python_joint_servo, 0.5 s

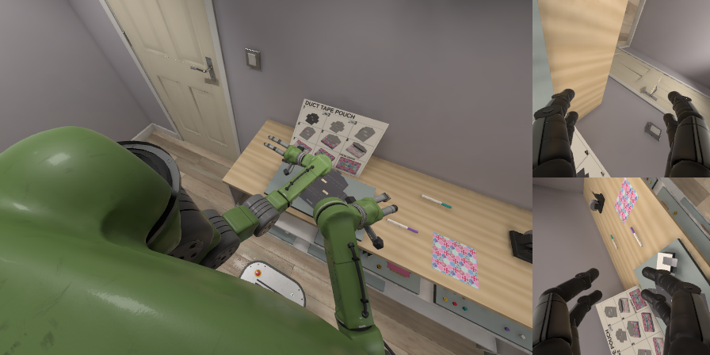R joints -40 -53 77 91 86 119 23, 438 -165 318, 63 -53 -57, -44 37 -82, 60, tips 18 -39 147, 18 37 147, -18 37 147, -18 -38 147. L joints -18 11 31 48 82 107 83, 611 262 187, 31 85 -43, -30 52 80, 126, tips 18 74 147, 18 -74 147, -18 -74 147, -18 74 147. Torso joints 797. Base. Camera 93 34 849, 46 26 -85, 49 -87 0
right.servo_j([-0.692, -0.929, 1.352, 1.591, 1.493, 2.075, 0.410])
right.gripper.move(0.060)
right.move_thumb(0.018, -0.039, 0.147)
right.move_index(0.018, 0.037, 0.147)
right.move_middle(-0.018, 0.037, 0.147)
right.move_ring(-0.018, -0.038, 0.147)
left.servo_j([-0.318, 0.191, 0.537, 0.831, 1.428, 1.860, 1.456])
left.gripper.move(0.126)
left.move_thumb(0.018, 0.074, 0.147)
left.move_index(0.018, -0.074, 0.147)
left.move_middle(-0.018, -0.074, 0.147)
left.move_ring(-0.018, 0.074, 0.147)
torso.move(0.797)
base.move(0.000, 0.000, 0.000)

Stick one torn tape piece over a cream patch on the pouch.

right.servo_j([-0.694, -0.903, 1.313, 1.618, 1.483, 2.088, 0.391])
right.move_thumb(0.018, -0.038, 0.147)
right.move_index(0.018, 0.038, 0.147)
right.move_middle(-0.018, 0.038, 0.147)
left.servo_j([-0.343, 0.493, 0.617, 0.702, 1.931, 2.141, 1.184])
